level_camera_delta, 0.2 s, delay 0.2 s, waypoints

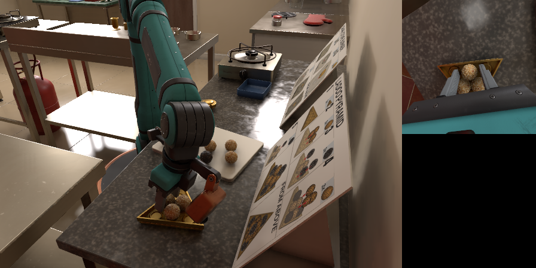R -86 496 517, -25 96 14, 56 3 83, 46. Camera 528, -1 53 85, 100 2 0

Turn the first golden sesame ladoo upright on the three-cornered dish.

R499501500500501500496
